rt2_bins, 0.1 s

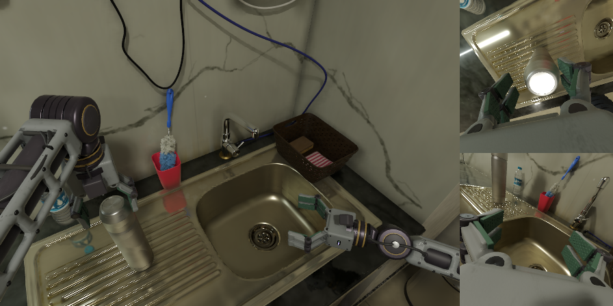R 510 290 102, 14 98 -16, 99 -14 1, 112. L 337 688 243, -1 0 -100, 65 -76 0, 84. Camera 56 362 737, 71 17 -69, 24 -97 1

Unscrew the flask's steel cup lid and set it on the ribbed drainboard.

0 128 128 128 128 128 128 0 128 128 128 128 128 128 64
